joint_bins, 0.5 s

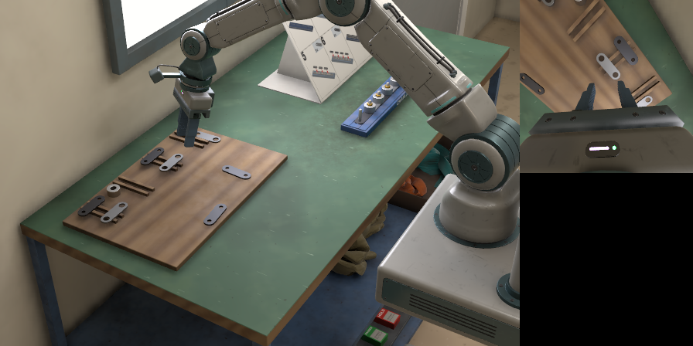R joints 5 47 12 76 2 50 -53, 705 70 88, 13 19 -97, 82 -58 0, 41. Torso joints 494. Base. Camera -254 1257 1058, 44 -69 -58, -85 -53 -2

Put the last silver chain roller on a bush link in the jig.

92 176 133 41 117 169 129 96 128 128 128 128
